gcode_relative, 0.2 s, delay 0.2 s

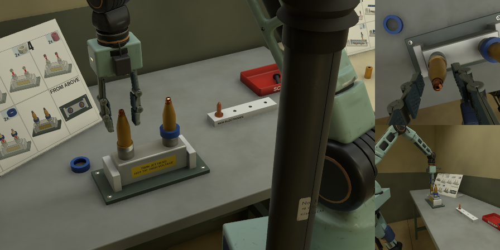R 464 289 178, -1 0 -100, 22 -98 0, 48. Base. Camera -476 335 775, 82 -17 -55, -21 -98 -2

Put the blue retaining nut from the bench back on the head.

G91 G1 X17.3 Y6.2 Z-0.4 A0.0 B0.0 C0.0 S58.7
